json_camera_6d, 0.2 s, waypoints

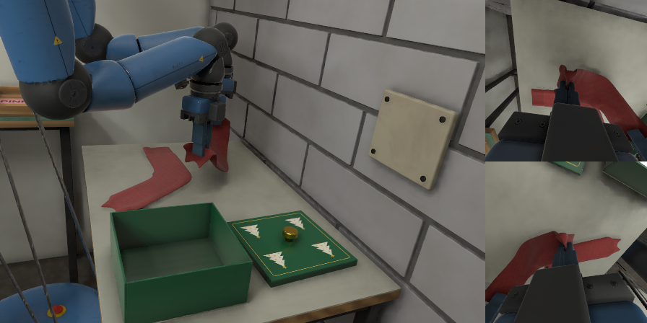R -94 -28 863, -12 92 37, -56 25 -79, 4. L -75 -118 1084, -12 92 38, 40 39 -83, 4. Base. Camera 437, 12 -92 -38
{"right": {"position": [-0.094, -0.028, 0.863], "rotation": [0.823, 0.301, -0.482, -0.556, 0.251, -0.792], "gripper": 0.004}, "left": {"position": [-0.075, -0.118, 1.084], "rotation": [0.910, -0.055, 0.411, 0.398, 0.394, -0.829], "gripper": 0.004}, "base": [0.000, 0.000, 0.000]}

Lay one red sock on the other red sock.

{"right": {"position": [-0.107, -0.031, 0.851], "rotation": [0.833, 0.301, -0.464, -0.539, 0.253, -0.804], "gripper": 0.001}, "left": {"position": [-0.093, -0.121, 1.073], "rotation": [0.903, -0.060, 0.425, 0.413, 0.393, -0.822], "gripper": 0.001}, "base": [0.000, 0.000, 0.000]}
